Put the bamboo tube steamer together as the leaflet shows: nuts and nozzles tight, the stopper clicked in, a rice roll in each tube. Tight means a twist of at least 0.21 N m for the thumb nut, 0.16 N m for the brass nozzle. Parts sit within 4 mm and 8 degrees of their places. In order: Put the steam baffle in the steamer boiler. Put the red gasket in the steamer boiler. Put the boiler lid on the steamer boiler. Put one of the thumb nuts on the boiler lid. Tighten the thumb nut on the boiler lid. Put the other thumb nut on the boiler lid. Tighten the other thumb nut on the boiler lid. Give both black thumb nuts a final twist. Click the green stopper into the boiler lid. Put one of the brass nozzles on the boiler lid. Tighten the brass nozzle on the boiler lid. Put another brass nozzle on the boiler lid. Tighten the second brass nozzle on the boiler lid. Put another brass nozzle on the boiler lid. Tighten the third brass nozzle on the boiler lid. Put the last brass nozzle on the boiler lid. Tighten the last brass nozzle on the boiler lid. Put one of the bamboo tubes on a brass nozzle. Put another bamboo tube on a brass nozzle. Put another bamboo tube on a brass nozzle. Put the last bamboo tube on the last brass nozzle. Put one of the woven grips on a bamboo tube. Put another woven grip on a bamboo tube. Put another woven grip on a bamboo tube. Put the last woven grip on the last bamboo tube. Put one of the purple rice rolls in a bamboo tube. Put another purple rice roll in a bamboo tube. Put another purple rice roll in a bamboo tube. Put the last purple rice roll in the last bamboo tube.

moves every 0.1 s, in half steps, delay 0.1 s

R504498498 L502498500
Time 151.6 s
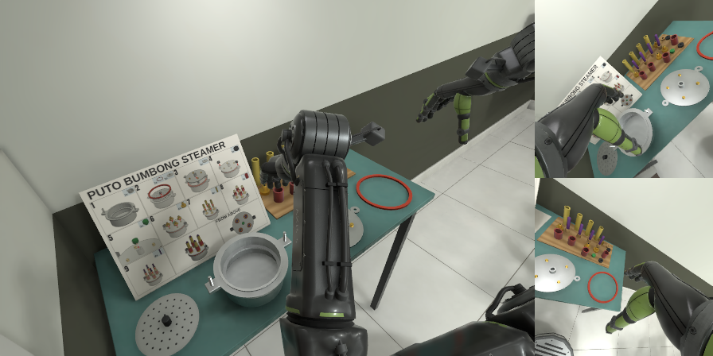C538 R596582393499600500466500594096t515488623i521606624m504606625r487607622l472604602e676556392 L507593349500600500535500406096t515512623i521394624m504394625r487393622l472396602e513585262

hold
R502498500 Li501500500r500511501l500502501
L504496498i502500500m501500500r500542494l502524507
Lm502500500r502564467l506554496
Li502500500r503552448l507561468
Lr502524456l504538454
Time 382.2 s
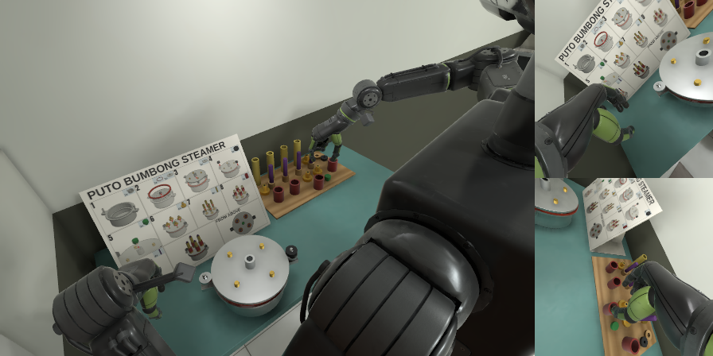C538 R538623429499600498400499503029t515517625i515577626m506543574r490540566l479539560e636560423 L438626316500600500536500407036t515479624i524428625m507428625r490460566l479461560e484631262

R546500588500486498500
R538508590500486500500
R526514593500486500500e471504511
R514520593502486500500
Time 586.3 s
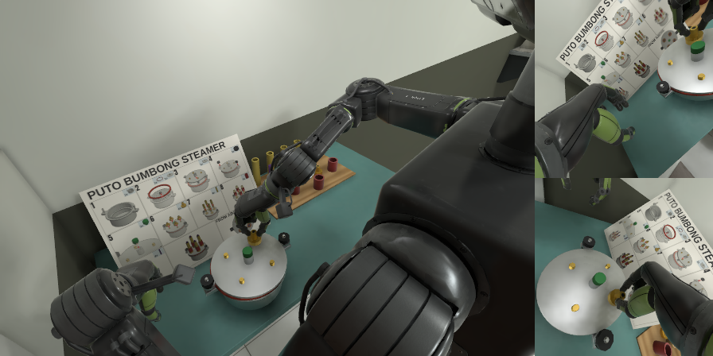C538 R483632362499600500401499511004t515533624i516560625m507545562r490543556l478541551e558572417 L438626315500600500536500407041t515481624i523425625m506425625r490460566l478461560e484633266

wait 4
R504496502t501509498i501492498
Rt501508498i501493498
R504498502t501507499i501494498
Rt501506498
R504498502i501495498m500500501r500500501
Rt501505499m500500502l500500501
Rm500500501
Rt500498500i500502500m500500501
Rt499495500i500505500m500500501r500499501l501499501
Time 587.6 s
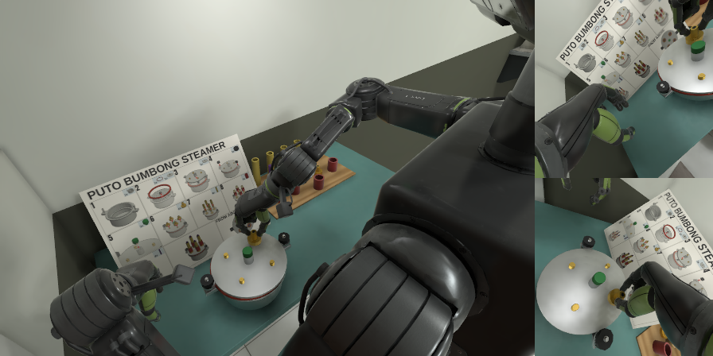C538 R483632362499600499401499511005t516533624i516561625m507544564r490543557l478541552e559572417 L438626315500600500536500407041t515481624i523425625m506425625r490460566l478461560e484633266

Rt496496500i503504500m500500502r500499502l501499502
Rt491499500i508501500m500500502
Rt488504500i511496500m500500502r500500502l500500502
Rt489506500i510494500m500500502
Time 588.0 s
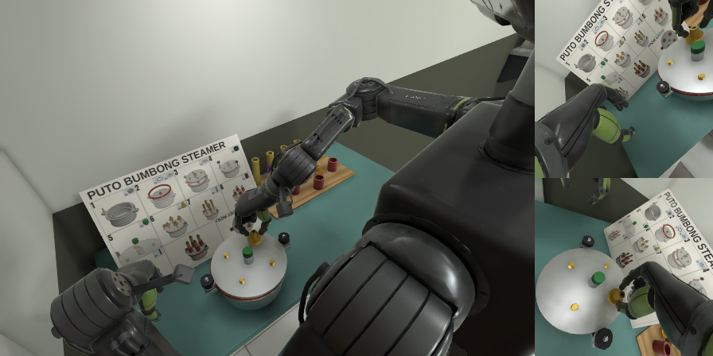C538 R483632362499600499401499511010t510529624i521565625m507544566r490542559l479540553e559571417 L438626315500600500536500407041t515481624i523425625m506425625r490460566l478461560e484633266

Rt495507500i505493500r500500501
Rt501508499i499493499r500500501l501500501
Rt506508499i496492498m500500501
Rt507505500i495494499r500500501
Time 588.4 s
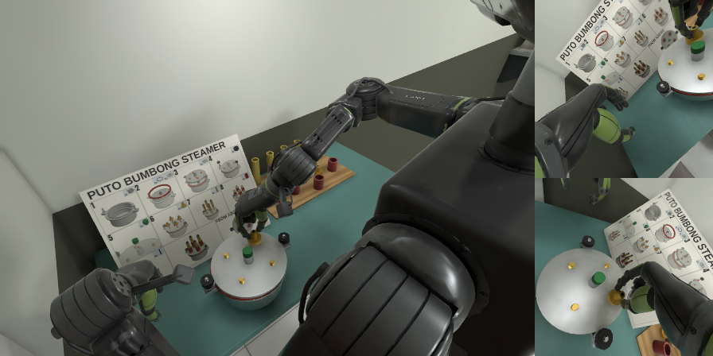C538 R483632362499600499401499511000t503538624i527557625m507544567r490542560l479540555e559571417 L438626315500600500536500407041t515481624i523425625m506425625r490460566l478461560e484633266

Rt506503500l500500501
Rt506503500i496496499m500500501
Rt507503499
Rt509503499i496497498
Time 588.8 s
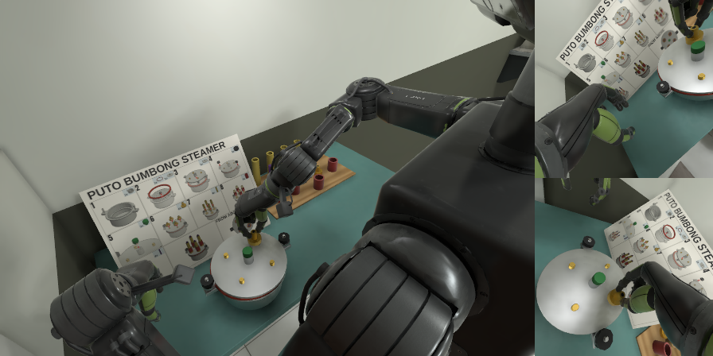C538 R483632362499600499401499511000t505538624i524557625m507544568r490542561l479540556e559571417 L438626315500600500536500407041t515481624i523425625m506425625r490460566l478461560e484633266

Rt509503499i495496498
Rt510504499i495496498
Rt509505498i495495498r500500501
Rt509506498
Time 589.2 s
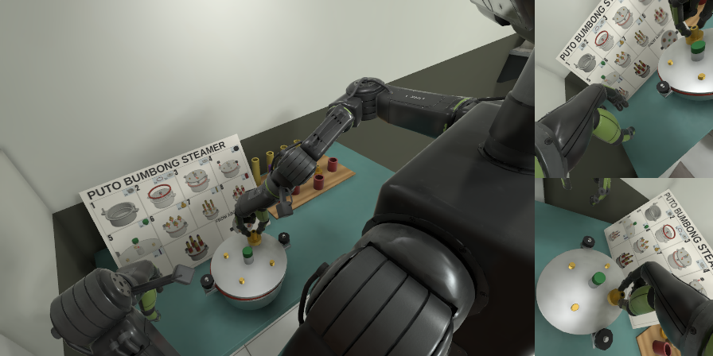C538 R483632362499600499401499511003t510535624i519560625m507544569r490542561l479540556e559571417 L438626315500600500536500407041t515481624i523425625m506425625r490460566l478461560e484633266

Rt506499500i498500500
Rt504497500i499502500
Rt503495500i499505500
Rt499496499i500504499
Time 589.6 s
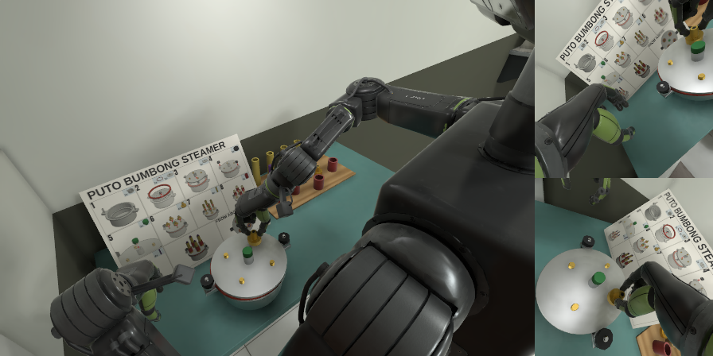C538 R483632362499600499401499511007t516532624i516563626m507544569r490542562l479540556e559571417 L438626315500600500536500407041t515481624i523425625m506425625r490460566l478461560e484633266

Rt493498500i505502500
Rt488502500i510498500
Rt487506500i512494500
Rt492507500i508493500
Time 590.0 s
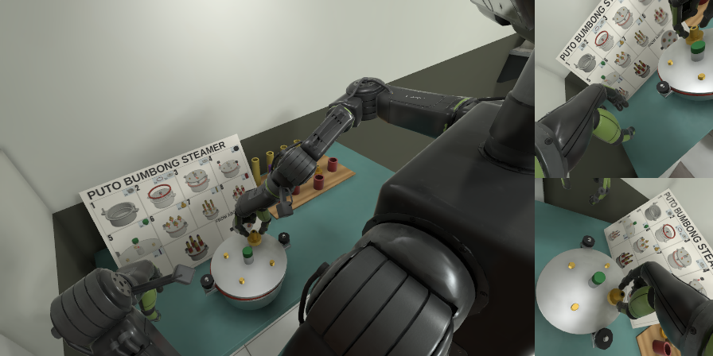C538 R483632362499600499401499511010t507530624i523564625m507544569r490542562l479540556e559571417 L438626315500600500536500407041t515481624i523425625m506425625r490460566l478461560e484633266

Rt499508499i502493499
Rt504508499i497492498
Rt506508499i495492498
R504498500t506504500i496495499
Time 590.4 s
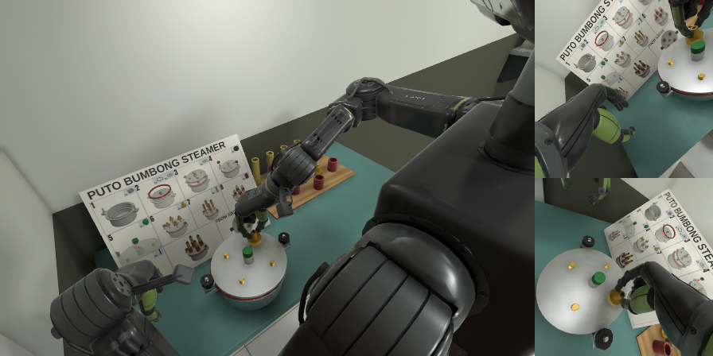C538 R483632362499600499401499511000t504538624i527557625m507544569r490542562l479540556e559571417 L438626315500600500536500407041t515481624i523425625m506425625r490460566l478461560e484633266

Rt505502500
Rt506501500i497496498
Rt507501500i496496498
Rt508501499i495496498
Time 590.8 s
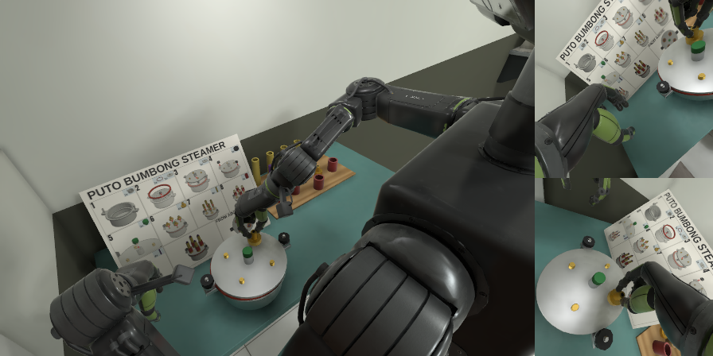C538 R483632362499600499401499511000t506540624i524558625m507544569r490542562l479540556e559571417 L438626315500600500536500407041t515481624i523425625m506425625r490460566l478461560e484633266

Rt509501499i495496498
Rt509502499i495495498
hold
Rt507505498
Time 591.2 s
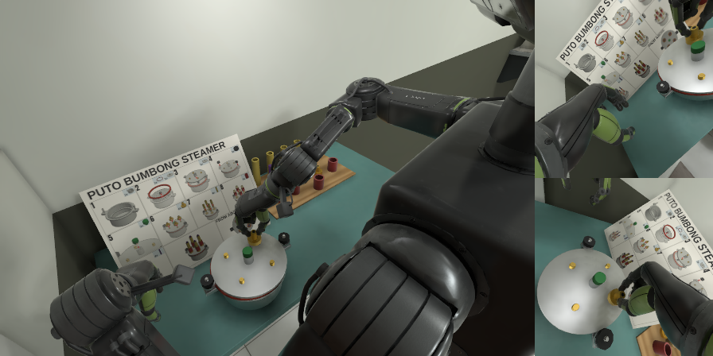C538 R483632362499600499401499511002t513536624i518561625m507544569r490542562l479540556e559572417 L438626315500600500536500407041t515481624i523425625m506425625r490460566l478461560e484633266

Rt503497500i498501500
Rt502494500i498504500
Rt501494500i499504499
Rt496496500i503503499
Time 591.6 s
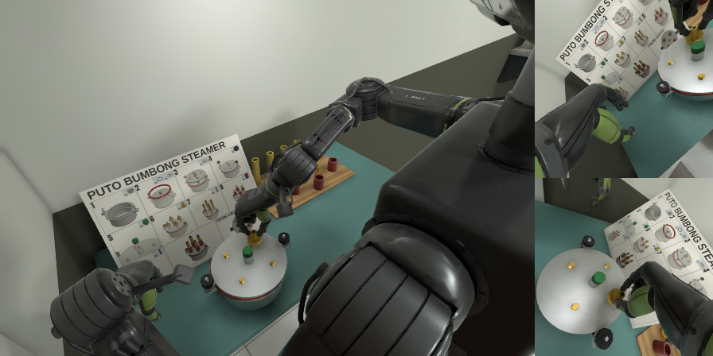C538 R484632362499600499401499511007t516532624i515563625m507544569r490542562l479540556e559572417 L438626315500600500536500407041t515481624i523425625m506425625r490460566l478461560e484633266

Rt490500500i509500500
Rt486504500i512496500
Rt489506500i511494500
Rt496507500i505493500
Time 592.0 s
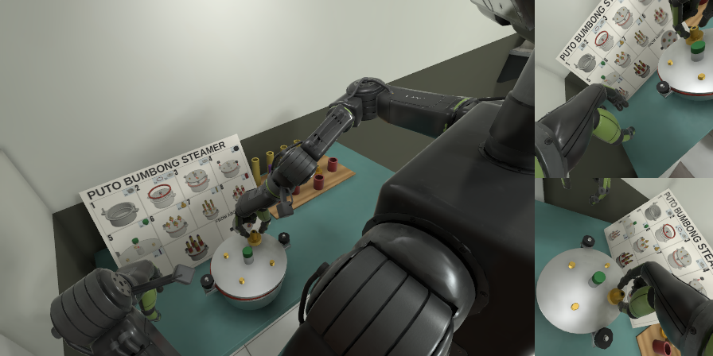C538 R484632362499600499401499511007t505531624i526563625m507544569r490542562l479540556e559572417 L438626315500600500536500407041t515481624i523425625m506425625r490460566l478461560e484633266

Rt503508500i499492499
Rt506509499i495492498
Rt507505500
Ri496496499
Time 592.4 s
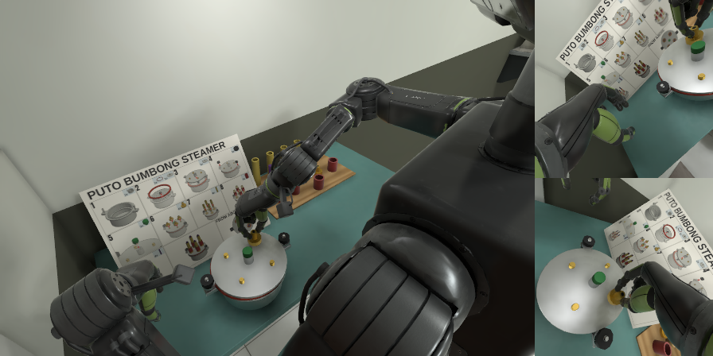C538 R484632362499600499401499511000t505540624i527556625m507544569r490542562l479540556e559572417 L438626315500600500536500407041t515481624i523425625m506425625r490460566l478461560e484633266

Rt505501500i496496499
Rt507501499i496496498
Rt507501499i495496498
Rt508502499i495496498
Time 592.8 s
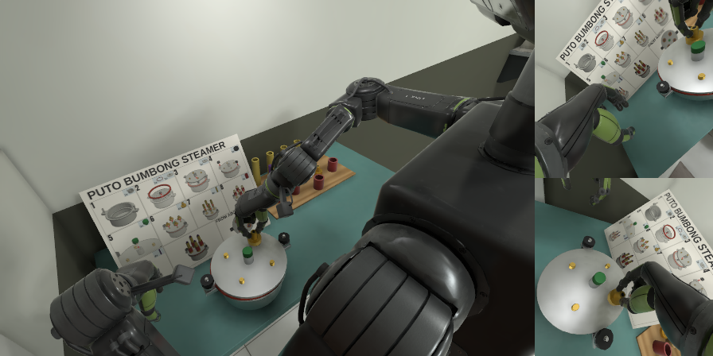C538 R483632362499600499401499511000t508538624i523558625m507544569r490542562l479540556e559571417 L438626315500600500536500407041t515481624i523425625m506425625r490460566l478461560e484633266

Rt508503498i495495498
Rt508504498i496495498
Rt507505498
Rt504498500i498501500
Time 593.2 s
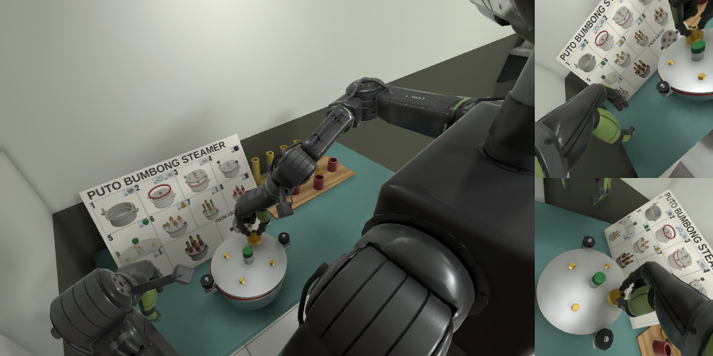C538 R483632362499600499401499511003t514535624i517561625m507544569r490542562l479540556e559572417 L438626315500600500536500407041t515481624i523425625m506425625r490460566l478461560e484633266

Rt502495501i498503500
Rt502494501i499504500
Rt498495500i501503499
Rt492499500i507501500
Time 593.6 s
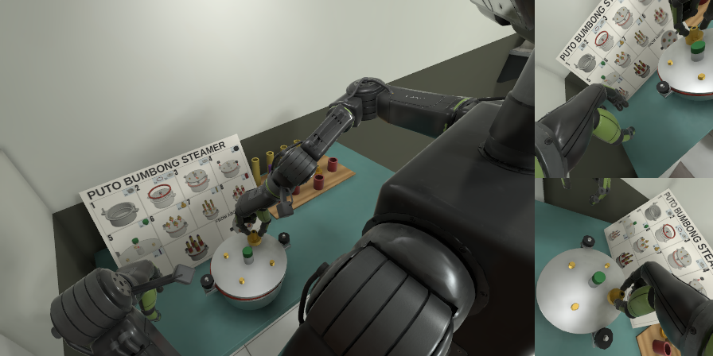C538 R484632362499600499401499511009t517530625i515564625m507544569r490542562l479540556e559572417 L438626315500600500536500407041t515481624i523425625m506425625r490460566l478461560e484633266

Rt487503500i511497500
Rt487506500i512494500
Rt493507500i507493500
Rt500508499i501493499
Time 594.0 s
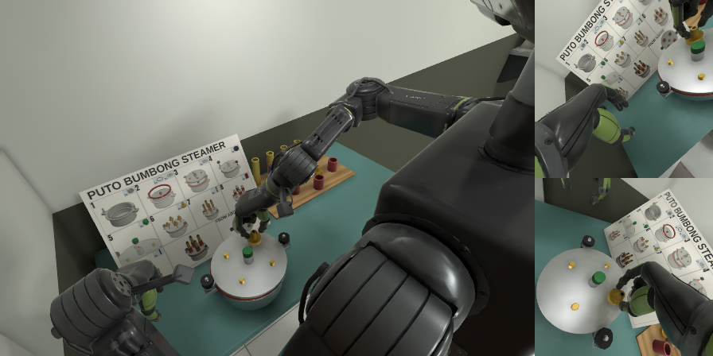C538 R484632362499600499401499511005t503533625i528561625m507544569r490542562l479540556e559572417 L438626315500600500536500407041t515481624i523425625m506425625r490460566l478461560e484633266

Rt505508499i496492498
Rt507508499i495493498
Rt506503500i496495499
Rt505502500i496496499
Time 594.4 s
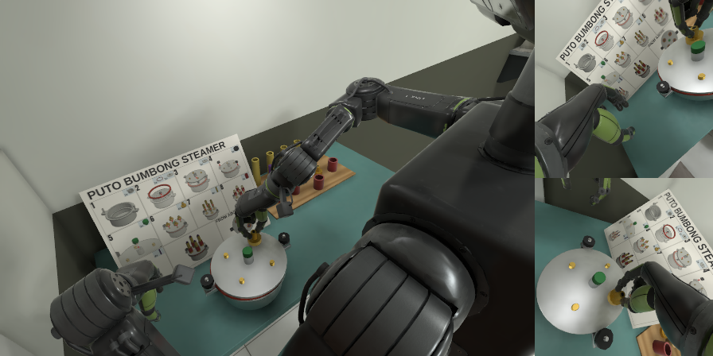C538 R483632362499600499401499511000t505540624i526556625m507544569r490542562l479540556e559572417 L438626315500600500536500407041t515481624i523425625m506425625r490460566l478461560e484633266

Rt506501499i496496498
Rt507501499i495496498
Rt508501499i495496498
Rt509503499i495496498
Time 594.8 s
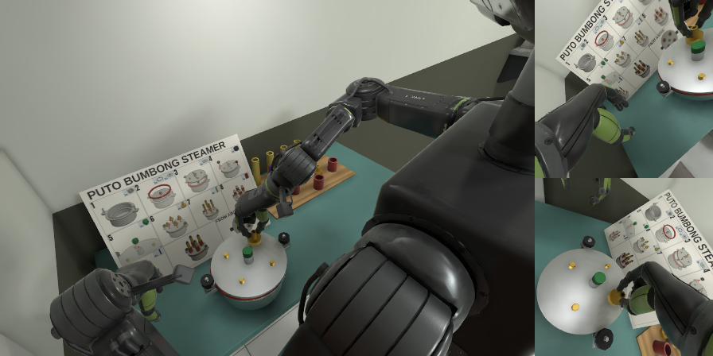C538 R483632362499600499401499511000t508537624i522559625m507544569r490542562l479540556e559572417 L438626315500600500536500407041t515481624i523425625m506425625r490460566l478461560e484633266

Rt509504499i496495498
Ri497494498
Rt507505498
Rt503497500i498502500
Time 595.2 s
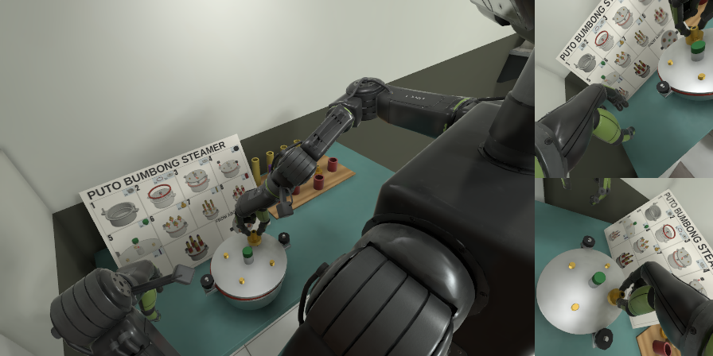C538 R483632362499600499401499511003t514535624i516561625m507544569r490542562l479540556e559572417 L438626315500600500536500407041t515481624i523425625m506425625r490460566l478461560e484633266

Rt503494500i499504500
Rt500494500
Rt495497500i505502500
Rt489501500i510499500
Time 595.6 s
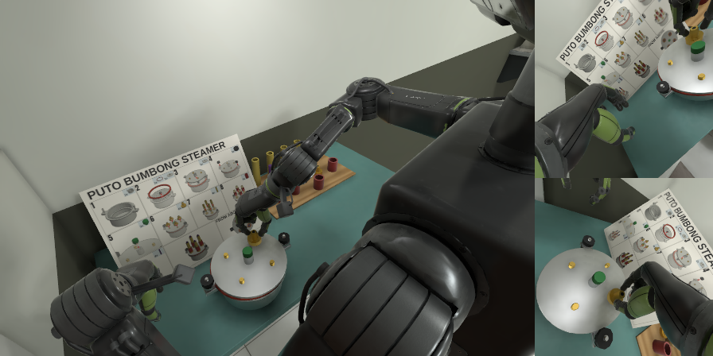C538 R484632362499600500401499511010t516529624i515565625m507544569r490542562l479540556e559572417 L438626315500600500536500407041t515481624i523425625m506425625r490460566l478461560e484633266

Rt486505500i512495500
Rt490507500i509494499
Rt497508500i503493499
Rt504508499i498493498
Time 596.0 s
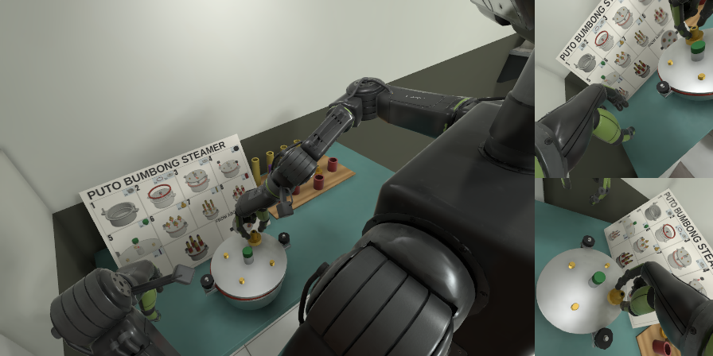C538 R484632362499600499401499511003t502534624i529560625m507544569r490542562l479540556e559572417 L438626315500600500536500407041t515481624i523425625m506425625r490460566l478461560e484633266

Rt506508499i495492498
Rt507504500i496495499
Rt505502500i496496499
Rt506501500
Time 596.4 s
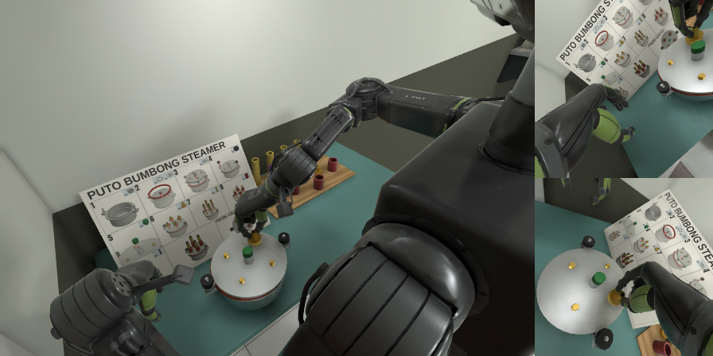C538 R483632362499600499401499511000t506540624i526557625m507544569r490542562l479540556e559572417 L438626315500600500536500407041t515481624i523425625m506425625r490460566l478461560e484633266

R504500502t507501499i496496498
Rt507501499i495496498
Rt508502499i495496498
Rt508503498i495495498
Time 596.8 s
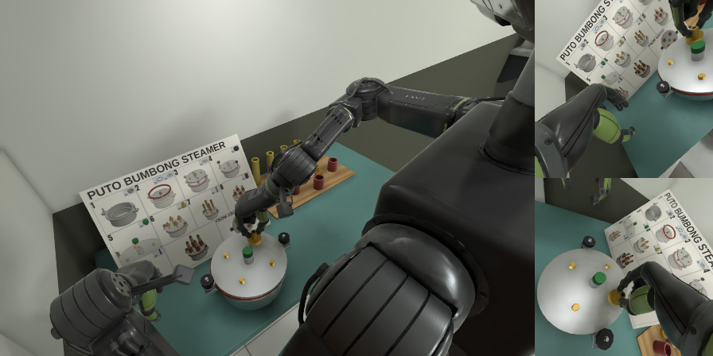C538 R483632362499600499401499511000t509537624i521559625m507544569r490542562l479540556e559572417 L438626315500600500536500407041t515481624i523425625m506425625r490460566l478461560e484633266

Rt508504498i496494498
hold
Rt503497501i498501500
Rt502494501i499504500
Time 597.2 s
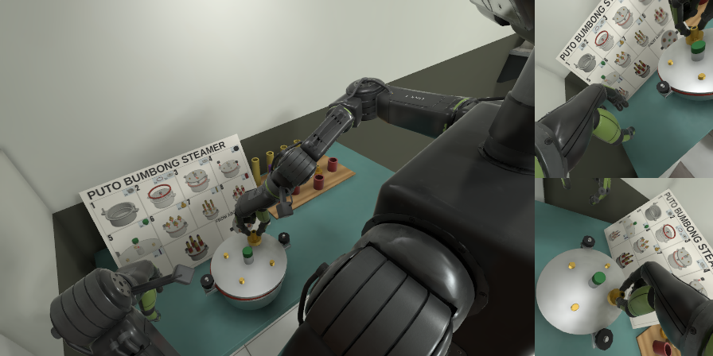C538 R483632362499600499401499511003t515535624i516561625m507544569r490542562l479540556e559572417 L438626315500600500536500407041t515481624i523425625m506425625r490460566l478461560e484633266

Ri499505500
Rt497496500i502503500
Rt491499500i508500500
Rt487504500i512496500
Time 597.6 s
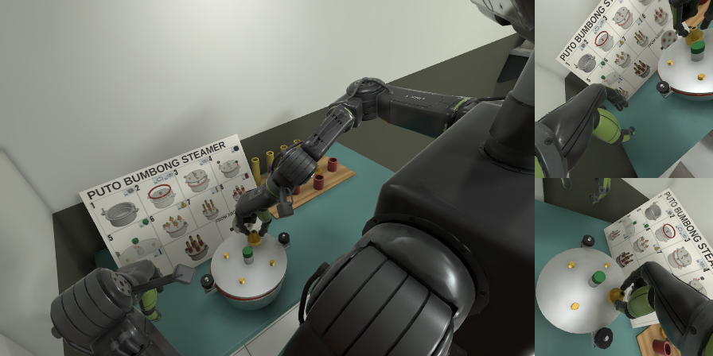C538 R484632362499600499401499511011t515529624i517565625m507544569r490542562l479540556e559572417 L438626315500600500536500407041t515481624i523425625m506425625r490460566l478461560e484633266

Rt488506500i512494500
Rt494507499i505493499
Rt501508499i499493498
Rt506508499i495492498
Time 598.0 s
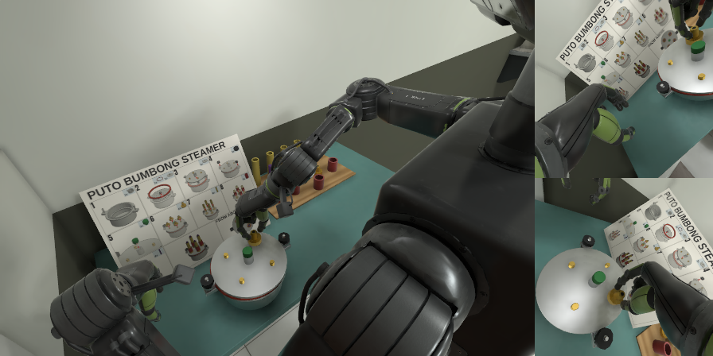C538 R484632362499600499401499511001t502535624i529559625m507544569r490542562l479540556e559572417 L438626315500600500536500407041t515481624i523425625m506425625r490460566l478461560e484633266

Rt507505500
hold
Rt505502500i497496499
Rt506502499i496496498
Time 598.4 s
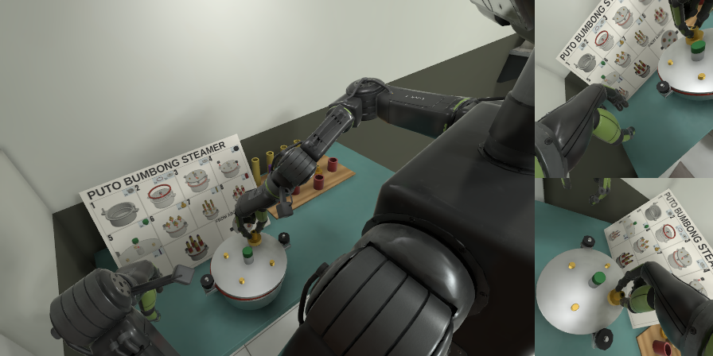C538 R483632362499600499401499511000t506539624i526557625m507544569r490542562l479540556e559572417 L438626315500600500536500407041t515481624i523425625m506425625r490460566l478461560e484633266

Rt507501499i495496498
Rt508501499i495496498
Rt508502499i495495498
Rt508504499i495495498
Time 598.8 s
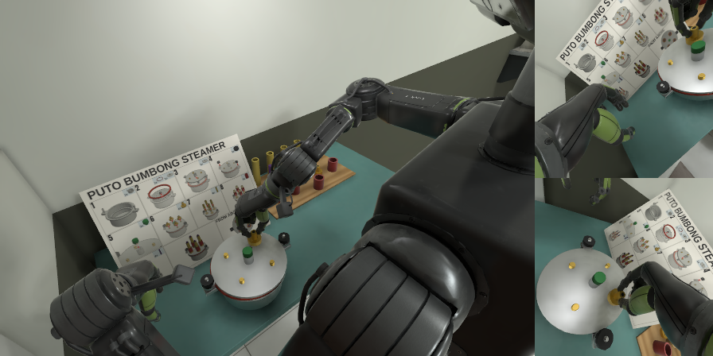C538 R483632362499600499401499511001t510536624i521560625m507544569r490542562l479540556e559572417 L438626315500600500536500407041t515481624i523425625m506425625r490460566l478461560e484633266

Rt507504498
Rt504498500i497500500
Rt503496500i499502500
Rt502494500i499504500
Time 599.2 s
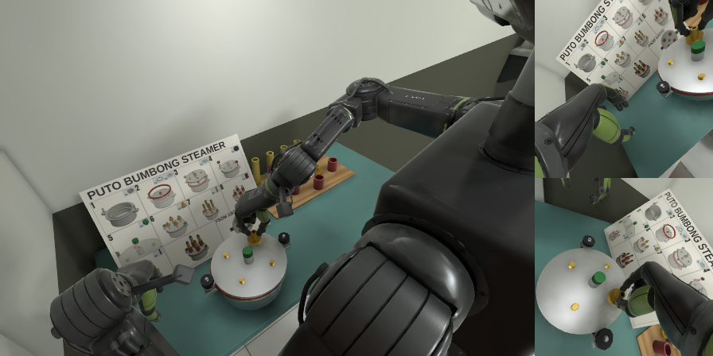C538 R483632362499600499401499511004t515534624i516562625m507544569r490542562l479540556e559572417 L438626315500600500536500407041t515481624i523425625m506425625r490460566l478461560e484633266

Rt500495500i501503499
Rt494498500i506502499
Rt488502500i510498500
Rt486506500i512495500
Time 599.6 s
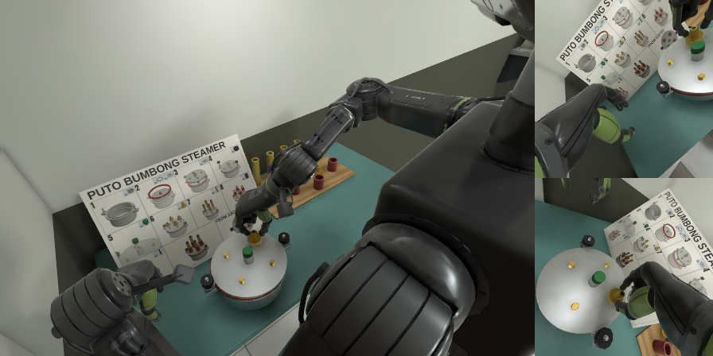C538 R484632362499600499401499511011t513529624i519565625m507544569r490542562l479540556e559572417 L438626315500600500536500407041t515481624i523425625m506425625r490460566l478461560e484633266

Rt491507500i508493500
Rt499507500i502493500
Rt505508500i497492499
Rt507508499i495492498
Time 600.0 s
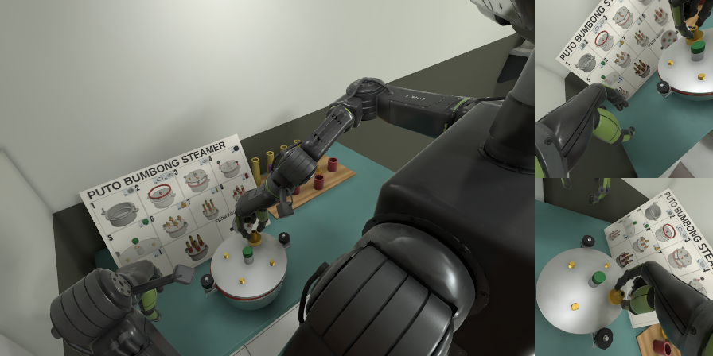C538 R484632362499600499401499511000t503537624i528558625m507544569r490542562l479540556e559572417 L438626315500600500536500407041t515481624i523425625m506425625r490460566l478461560e484633266

Rt506504499i496495498
Ri496496498
Rt505501500i496496498
Rt507501500i496496498
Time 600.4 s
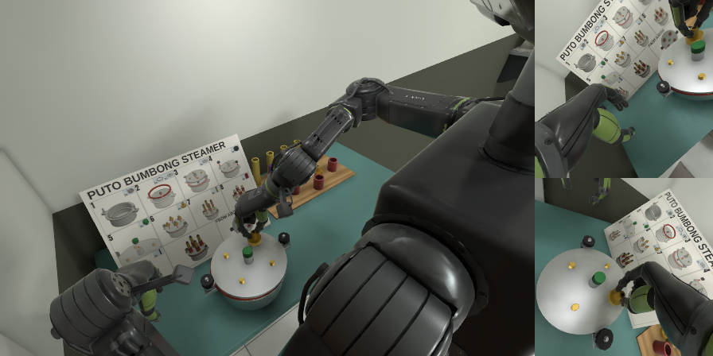C538 R483632362499600499401499511000t506540623i525557625m507544569r490542562l479540556e559572417 L438626315500600500536500407041t515481624i523425625m506425625r490460566l478461560e484633266

Rt508500499i495496498
Rt509501499i495496498
Rt508502499i495495498
Rt507504499i496494498
